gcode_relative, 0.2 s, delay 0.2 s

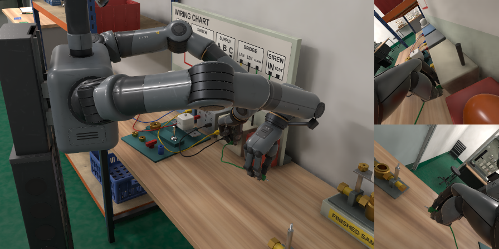R 498 -282 154, 0 0 -100, -93 -38 0, 6, tips 17 35 123, 24 57 125, 6 58 125, -14 43 56. L 550 58 69, 13 4 -99, 35 -94 1, 11, tips 15 -32 124, 25 -60 125, 6 -61 124, -14 -43 56. Base. Camera 73 -1092 747, 23 86 -45, 97 -25 2

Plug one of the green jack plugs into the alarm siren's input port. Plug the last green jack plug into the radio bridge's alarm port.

T1 G91 G1 X0.0 Y0.0 Z0.0 A0.0 B0.0 C0.0 S0.0
T2 G91 G1 X-17.0 Y2.9 Z28.9 A-0.1 B1.2 C1.5 S21.9
T2 M100 (thumb) 0.0 -1.1 0.4
T2 M100 (ring) 0.1 0.9 2.1
M100 (base) -0.3 0.0 0.0
